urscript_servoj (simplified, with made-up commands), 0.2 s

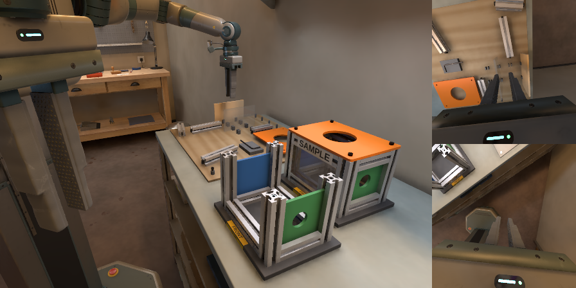R joints 76 57 -69 129 -90 102 -109, 466 -279 273, 0 0 -100, 0 -100 0, 20. L joints 68 97 -85 106 -91 73 -130, 377 651 170, 0 -1 -100, -66 75 -1, 28. Torso joints 859. Base. Camera 671 -416 422, -30 86 -41, 95 32 -3
right: servoj([1.3230, 0.9898, -1.1991, 2.2577, -1.5757, 1.7812, -1.9009])
right: rq_move(216)
left: servoj([1.1887, 1.7013, -1.4768, 1.8463, -1.5962, 1.2785, -2.2643])
left: rq_move(199)
set_torso([0.859])
set_base([0.000, 0.000, 0.0000])

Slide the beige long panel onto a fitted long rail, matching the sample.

right: servoj([1.3190, 0.9896, -1.2013, 2.2577, -1.5811, 1.7789, -1.9014])
left: servoj([1.2451, 1.7378, -1.5844, 1.7042, -1.5610, 1.2269, -2.4494])
set_torso([0.862])
set_base([0.000, 0.000, -0.0002])
